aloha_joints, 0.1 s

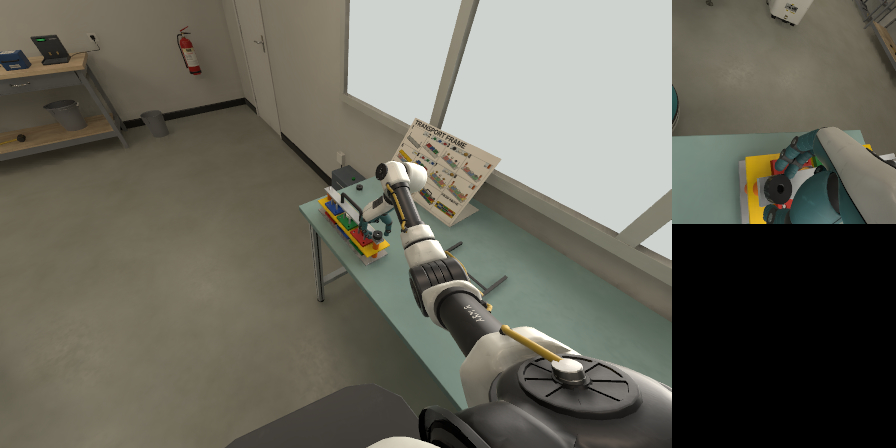R joints 40 23 64 41 -97 -67, 537 -369 950, -10 -19 -98, 47 86 -21, 37, tips 15 21 125, 24 73 125, 7 72 125, -10 40 66, -22 39 59. Torso joints 453. Base. Head -22 45. Camera 67 -36 1558, 65 -26 -71, -37 -93 0
[0.704, 0.395, 1.124, 0.719, -1.697, -1.162, 0.38, 0.015, 0.021, 0.125, 0.024, 0.073, 0.125, 0.007, 0.072, 0.125, -0.010, 0.040, 0.066, -0.022, 0.039, 0.059, 0.453, 0.000, 0.000, 0.000, -0.383, 0.786]

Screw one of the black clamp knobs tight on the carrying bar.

[0.838, 0.359, 0.902, 0.683, -1.816, -1.636, 0.38, 0.015, 0.021, 0.125, 0.024, 0.072, 0.125, 0.007, 0.072, 0.125, -0.010, 0.040, 0.066, -0.021, 0.039, 0.059, 0.453, 0.000, 0.000, 0.000, -0.382, 0.786]
